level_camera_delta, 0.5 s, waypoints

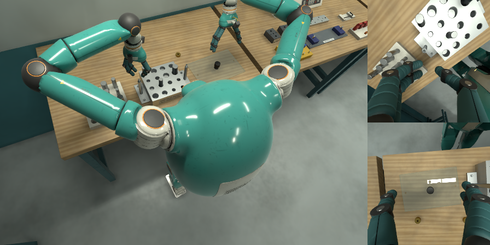R 266 723 788, 14 94 -31, -92 0 -40, 126, tips 0 -75 146, 12 74 147, -12 74 147. L -134 712 580, 0 100 0, 94 0 -34, 24, tips 0 21 145, 12 -20 147, -12 -20 147. Base. Camera 1771, 7 89 44, 100 -8 0

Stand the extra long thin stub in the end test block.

R500500500m500500500 L394503452500500500501t500500500i500500500m500500500 B500500500
